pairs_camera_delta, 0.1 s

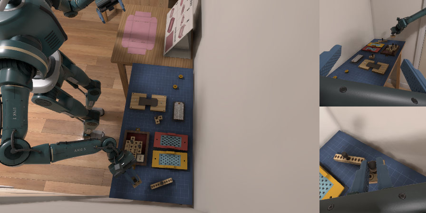R -112 324 834, 49 82 30, -76 57 -31, 15. L -238 -471 965, 41 86 -30, -88 46 11, 110. Base. Camera 1016, 5 -43 -90

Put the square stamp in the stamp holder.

R: position x=+3 y=-40 z=-2 rotation rx=+0.4 ry=-3.2 rz=-6.8 grip=-5 | L: position x=+0 y=+0 z=+0 | base forward=+0 left=+0 turn_left=+0.0
